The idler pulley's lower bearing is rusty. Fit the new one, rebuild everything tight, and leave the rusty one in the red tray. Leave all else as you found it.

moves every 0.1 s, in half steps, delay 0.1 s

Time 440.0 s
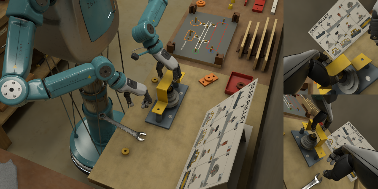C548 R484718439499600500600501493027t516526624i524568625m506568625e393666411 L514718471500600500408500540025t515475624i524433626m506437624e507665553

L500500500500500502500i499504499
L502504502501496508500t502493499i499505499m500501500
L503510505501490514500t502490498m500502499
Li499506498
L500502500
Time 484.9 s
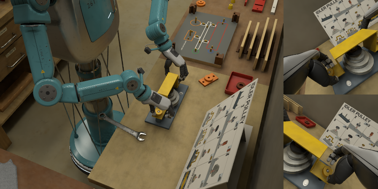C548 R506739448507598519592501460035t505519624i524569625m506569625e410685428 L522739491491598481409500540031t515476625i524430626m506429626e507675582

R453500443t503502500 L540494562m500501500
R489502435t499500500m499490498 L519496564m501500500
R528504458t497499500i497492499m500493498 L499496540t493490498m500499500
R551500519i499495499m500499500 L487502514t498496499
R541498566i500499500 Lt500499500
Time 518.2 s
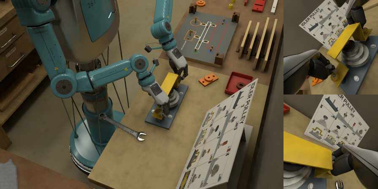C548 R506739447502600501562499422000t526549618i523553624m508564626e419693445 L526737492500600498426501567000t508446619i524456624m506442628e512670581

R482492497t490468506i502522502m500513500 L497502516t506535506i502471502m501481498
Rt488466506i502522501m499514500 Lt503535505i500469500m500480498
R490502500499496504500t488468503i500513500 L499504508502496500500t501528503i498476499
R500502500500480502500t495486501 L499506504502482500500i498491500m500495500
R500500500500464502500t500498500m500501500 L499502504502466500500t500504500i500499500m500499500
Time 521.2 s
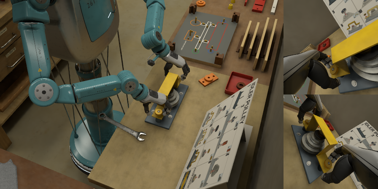C548 R502739445499600498600501506047t515516624i523578625m506577625e410678420 L524740496498600502400498506046t515484624i524422625m506422625e503678569

R512504502502500498500t502529492i499485497m499485496 L498494487t500492499i499504500m500504499
R506504503t500495501i500500501m500502501 Lt500494499i500504500m500506499
Rt500488503 L497498491t500494499i500504499
Rt500487503i501506502m501508503 Lt500506501i501499500m500499501
Rt500494501i501503500m500503501
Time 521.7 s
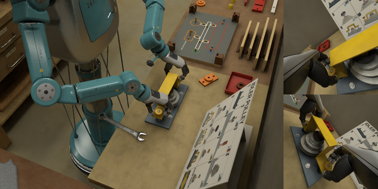C548 R504739446500600500600500507038t515521624i523573626m506573625e412679421 L524739494499600500400499506030t516473623i523429624m506428624e502678568

Rt500499500i500501500
Rt500502500
Rm500499500
Rt500501500
L502500502
L502498502
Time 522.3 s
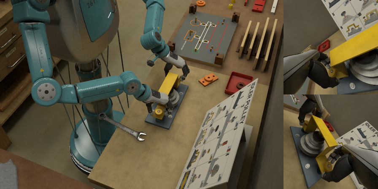C548 R504739446500600500600500507041t515519625i524575626m506574626e412679421 L524739494499600500400499506040t515481624i524426625m506425625e502678568

R500502502
L502498500
hold
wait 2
Rt500506500i500493500m500494500 Lt500495500i500504500m500505500
hold
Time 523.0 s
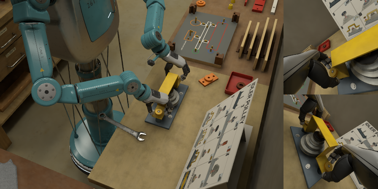C548 R504740446500600500600500507041t515519625i524575626m506574626e412679421 L525739494499600500400499506040t515481624i524426625m506425625e503678568

Rt500506500i500493500m500494500 Lt500495500i500504500
Rt500506500i500493500m500494500 Lt500496500i500504500m500505500
Rt500505500i500493500m500494500 Lt500496500i500504500
Rt500501499i500493499m500494499 Lt499496500i500504500m500505500
Rt500508498i500495498m500497498 Lt499496500i500504500m501500500
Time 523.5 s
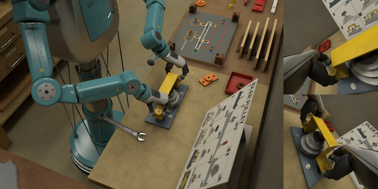C548 R504739446500600500600500507025t515526625i524566626m506566626e412679421 L525739494499600500400499506027t516474624i524432625m506432625e503678568

Rt502520494i499491497m500492496 Lt499500500i500499500m501500500
Rt503531489i498486495m499488494 Lt501489497i499504499m500505498
Rt503532488i497485495m499486494 Lt502478493i498509497m499512496
Ri497484495m499485494 Lt503475491i498512497m499514495
Ri497484494 Li498512496
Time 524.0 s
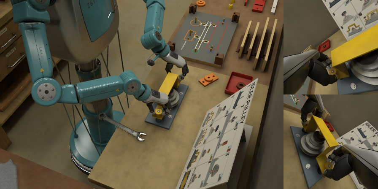C548 R504740446500600500600500507021t515528624i525564626m506564625e412679421 L525739494499600500400499506022t515471624i524434625m506434625e503678568

Rt504531488 Lt502475491i498513496m500513495
Lt502478493i498511497m500512496
Lt502480493i499510497m500511496
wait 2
R500502500500514500500 L500500500500516500500
R500502500500530500500 L500502500500532500500e520488526
R500502500500538500500 L500502500498538500500t501478492
R500502498500540500500 L500502500500538500500t500475491i498512496m500512495
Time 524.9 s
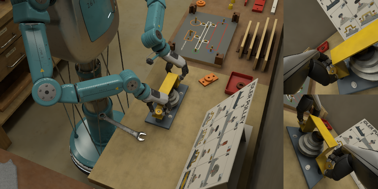C548 R504740446500600500600500497021t513528624i525563625m506564625e411681424 L525739495500600501401500517021t518471624i524434625m506435625e504677571

R501502496500540500500t509531488 L498502498500538500500t498472490i498514496m500513495
R501502496500538500500 L498502498500536500500t497471488i498515495m500513494
R499502496500524500500t513531488m499484493 L500502500500524500500t496472489
Lt495473489m500514494
Rt514531488i496484495
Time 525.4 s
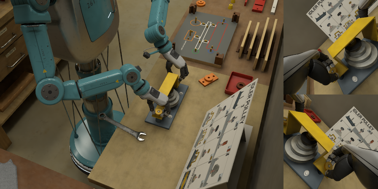C548 R504740446500600500594500467019t509529624i525563625m506563625e411687431 L525739494500600500411500546019t521469624i525435625m506435625e508674577

hold
hold
Rt514531487i495482493 Lt493473489i497513496
R502502502500504502500 L500502500500504500500
R502504502500516502500e508504510 L500500502500516500500
R500504500500526502500 L500500502500524502500
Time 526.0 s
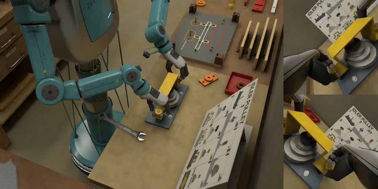C548 R504740446500600500594500465020t510529624i524564625m505563625e411687431 L525739494500600500412500548019t521469624i524435625m506435625e508674578

R500504500500520500500t515532487i497483494m501487494 L502500502500520502500t492473489
hold
Lt490473489
hold
Lt489473489
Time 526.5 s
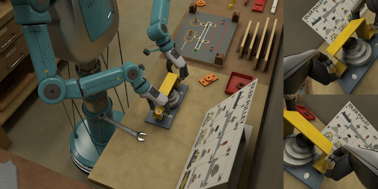C548 R504740446500600500590500456021t515528624i524563625m507564625e412688433 L525739494500600500418500557020t521469624i523435625m506435625e510672580

hold
hold
R500504500500516502500 L500500500500516500500
R500504500500526502500 L500500500500526500500
R500504500500522500500 L500500500500520500500
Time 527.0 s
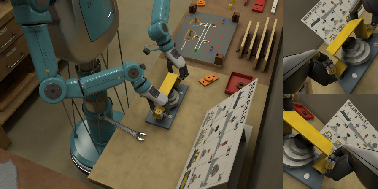C548 R504740446500600500587500450021t514528624i524563625m507564625e413688434 L525739495500600500421500562021t515470624i524434625m506435625e510672581

R500504498
Lt505475490
Lt512482494i498516495
Rt513533487
Lt514482494
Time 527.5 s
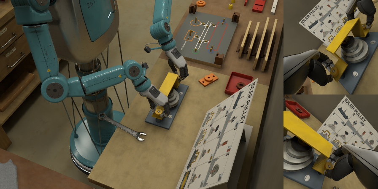C548 R504740446500600500584500445021t514528624i524563625m507564625e413690437 L526739495500600500425500566011t503463621i525435625m507438624e511671582

Lt515481494
hold
L491500494500504502500t516480493i496516494e505494497
L491500494500516502500e510488500
L491500494500524502500t517480492i496517494e511486506
Rt514533486m498485493 L489500494500518502500
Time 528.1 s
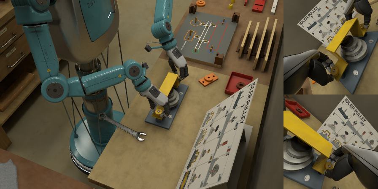C548 R504740446500600500584500445021t514528624i524563625m507564625e413690437 L526739495500600501430500571012t506464622i524434625m506440623e512669583

Lt517479491m499508496
hold
L487500492498502502500
L487500492t517478491i497519493
hold
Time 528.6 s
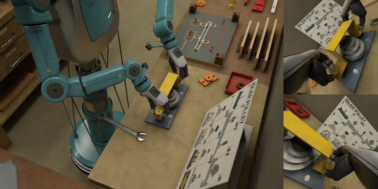C548 R504740446500600500584500445021t514528624i524563625m506564625e413690437 L526739496501600500434500575012t508465622i524434625m506441623e513668584

hold
Lt518477491m500505498
L487500492500502502500
L485500491500514502500
L486500489500524502500t519477490i496520492
L486500489500520502500
hold
